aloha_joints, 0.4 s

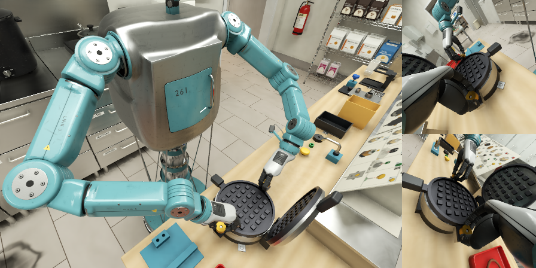R joints 47 51 -69 108 55 -41 4, 441 -153 890, 4 5 -100, 63 78 6, 21, tips 15 28 124, 21 64 124, 4 66 124. L joints 54 36 -70 92 83 -52 -41, 442 81 889, 0 -6 -100, -14 99 -6, 21, tips 16 -28 124, 22 -63 125, 4 -65 124. Torso joints 379. Base. Camera 578 -393 1495, -53 52 -67, 68 73 4
[0.934, 0.631, -1.219, 1.598, 1.450, -0.909, -0.712, 0.21, 0.016, -0.028, 0.124, 0.022, -0.063, 0.125, 0.004, -0.065, 0.124, 0.821, 0.891, -1.208, 1.879, 0.963, -0.723, 0.066, 0.22, 0.015, 0.028, 0.124, 0.021, 0.064, 0.124, 0.004, 0.066, 0.124, 0.379, 0.000, 0.000, 0.000]

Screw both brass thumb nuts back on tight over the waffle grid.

[1.086, 0.353, -1.243, 1.092, 1.774, -1.432, -1.619, 0.06, 0.014, -0.046, 0.119, 0.021, -0.053, 0.122, 0.004, -0.060, 0.123, 0.489, 0.637, -0.912, 2.040, 0.137, -1.323, 0.972, 0.07, 0.017, 0.053, 0.115, 0.020, 0.048, 0.120, 0.004, 0.055, 0.122, 0.379, 0.000, 0.000, 0.000]
